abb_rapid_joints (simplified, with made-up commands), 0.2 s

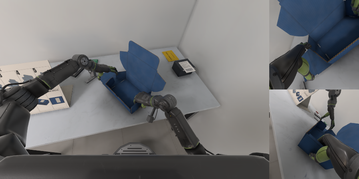R joints 2 13 -25 118 -148 67 157, 383 -22 833, 12 16 -98, 58 78 21, 7, tips 16 32 124, 21 54 125, 2 53 125, -13 52 117, -25 51 107. L joints 60 40 -69 73 86 -53 -31, 572 194 861, -2 2 -100, -59 81 3, 96, tips -13 -2 119, 22 -124 111, 4 -126 111, -15 -125 111, -29 -118 91. Torso joints 460. Base. Head 0 55. Camera 95 1 1418, 57 0 -82, 0 -100 0
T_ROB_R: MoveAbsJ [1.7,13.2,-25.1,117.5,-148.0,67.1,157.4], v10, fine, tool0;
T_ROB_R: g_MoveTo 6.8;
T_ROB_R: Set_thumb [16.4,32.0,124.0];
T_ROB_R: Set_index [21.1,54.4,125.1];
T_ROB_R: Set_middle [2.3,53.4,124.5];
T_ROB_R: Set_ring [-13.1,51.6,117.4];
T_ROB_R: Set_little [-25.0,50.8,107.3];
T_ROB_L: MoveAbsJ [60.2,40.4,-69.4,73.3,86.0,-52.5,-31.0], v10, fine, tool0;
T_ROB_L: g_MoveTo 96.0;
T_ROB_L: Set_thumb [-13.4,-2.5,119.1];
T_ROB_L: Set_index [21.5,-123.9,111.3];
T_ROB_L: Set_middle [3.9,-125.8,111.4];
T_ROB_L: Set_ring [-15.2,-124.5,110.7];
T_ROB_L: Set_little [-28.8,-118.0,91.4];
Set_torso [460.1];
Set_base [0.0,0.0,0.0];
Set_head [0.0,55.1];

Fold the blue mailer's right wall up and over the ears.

T_ROB_R: MoveAbsJ [1.8,13.2,-25.1,117.9,-148.0,67.6,157.7], v10, fine, tool0;
T_ROB_R: g_MoveTo 0.0;
T_ROB_R: Set_thumb [18.4,37.9,123.0];
T_ROB_R: Set_index [20.5,47.7,122.5];
T_ROB_R: Set_middle [2.4,54.1,124.4];
T_ROB_R: Set_ring [-12.9,52.3,117.8];
T_ROB_R: Set_little [-24.9,50.9,107.3];
T_ROB_L: MoveAbsJ [62.3,41.3,-71.0,74.6,87.0,-52.8,-29.7], v50, fine, tool0;
T_ROB_L: Set_thumb [-13.0,-2.4,118.8];
T_ROB_L: Set_index [21.4,-123.8,111.4];
T_ROB_L: Set_middle [4.0,-125.7,111.4];
T_ROB_L: Set_ring [-15.2,-124.2,111.1];
T_ROB_L: Set_little [-29.1,-119.1,90.3];
Set_torso [457.5];
Set_base [-0.1,-0.1,0.0];
